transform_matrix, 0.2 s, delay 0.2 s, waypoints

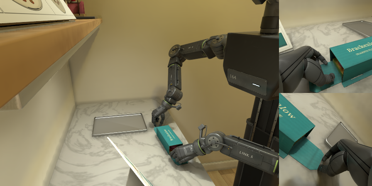R 370 -295 832, 0 0 -100, 100 -8 0, 4, tips 13 27 104, 13 51 105, 5 37 62, -8 34 55, -18 33 50. L 393 -36 832, -2 -58 -82, -100 7 -2, 16, tips 16 -21 103, 14 -61 104, 5 -37 61, -8 -34 54, -18 -33 49. Base. Camera 768 563 1408, -30 -88 -37, -94 33 -2
right matrix: 0.078 0.997 0.004 0.370 0.997 -0.078 0.000 -0.295 0.001 0.004 -1.000 0.832; gripper: 0.004; thumb: 0.013 0.027 0.104; index: 0.013 0.051 0.105; middle: 0.005 0.037 0.062; ring: -0.008 0.034 0.055; little: -0.018 0.033 0.050
left matrix: -0.066 -0.998 -0.025 0.393 -0.813 0.068 -0.579 -0.036 0.579 -0.018 -0.815 0.832; gripper: 0.016; thumb: 0.016 -0.021 0.103; index: 0.014 -0.061 0.104; middle: 0.005 -0.037 0.061; ring: -0.008 -0.034 0.054; little: -0.018 -0.033 0.049
base: 0.000 0.000 0.000

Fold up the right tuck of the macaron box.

right matrix: 0.084 0.996 0.000 0.371 0.996 -0.084 0.002 -0.285 0.002 0.000 -1.000 0.841; gripper: 0.005; thumb: 0.013 0.028 0.104; index: 0.013 0.052 0.105
left matrix: -0.065 -0.997 -0.043 0.391 -0.818 0.078 -0.570 -0.037 0.572 -0.002 -0.820 0.821; gripper: 0.022; thumb: 0.013 -0.017 0.104; index: 0.012 -0.063 0.105; middle: 0.005 -0.037 0.060
base: 0.000 0.000 0.001
